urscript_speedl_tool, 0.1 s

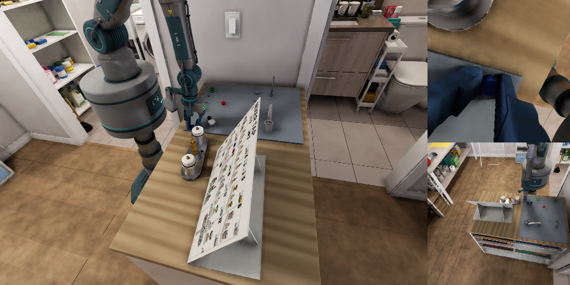R -157 595 722, -16 99 3, -97 -16 20, 21. Base. Camera 615, -6 70 71, 100 8 0

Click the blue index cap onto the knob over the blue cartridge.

speedl(in_tool([0.000, 0.003, -0.010, 0.00, 0.00, 0.00]), a=5)
rq_move(213)
set_base([0.000, 0.000, 0.00])
